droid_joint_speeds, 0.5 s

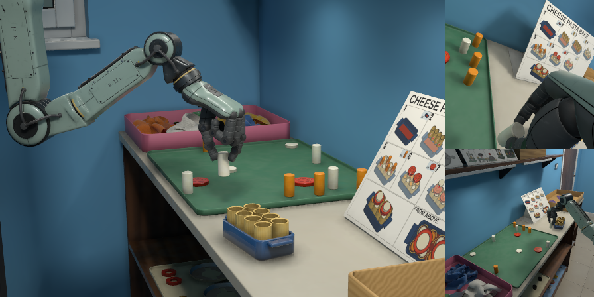R joints 51 -4 129 -6 -87 9, 352 -342 134, 1 0 -100, 48 -88 1, 10, tips 20 35 148, 21 74 150, 9 54 76, -13 51 68. Torso joints 755. Base. Camera -686 -1455 501, 66 71 -23, 73 -68 -2

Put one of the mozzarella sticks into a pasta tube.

[0.43, 0.25, -0.26, 0.25, 0.01, -0.34, 1.00, 0.000, 0.000, 0.000, 0.000, 0.000, 0.000, 0.000, 0.000, 0.000, 0.000, 0.000, 0.000, 0.000, 0.000, 0.000, 0.000]
